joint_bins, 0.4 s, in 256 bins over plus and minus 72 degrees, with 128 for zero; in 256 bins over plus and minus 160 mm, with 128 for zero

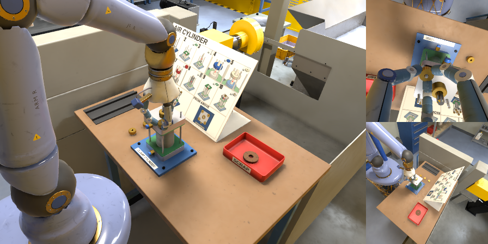R joints -2 1 3 121 0 59 -64, 394 31 161, 0 1 -100, 37 93 1, 19, tips 0 -18 145, 14 8 145, -15 9 145. Torso joints 503. Base. Camera 1 -407 646, 57 52 -64, 69 -72 3

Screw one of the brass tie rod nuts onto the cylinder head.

128 128 128 128 128 128 189 8 128 125 131 131 130 133 124 129 132 128 128 128 128
